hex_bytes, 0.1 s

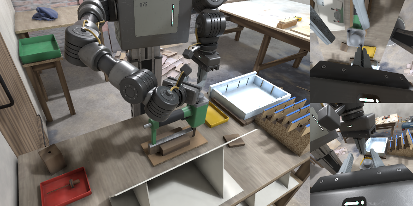R 134 379 607, 55 17 82, 83 0 -56, 51. L 174 418 667, 0 100 0, -37 0 93, 3. Base. Camera 687, 0 61 79, 100 -1 0

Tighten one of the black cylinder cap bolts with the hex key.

8008008008008008008A6802805800802802AAAFFF800800800
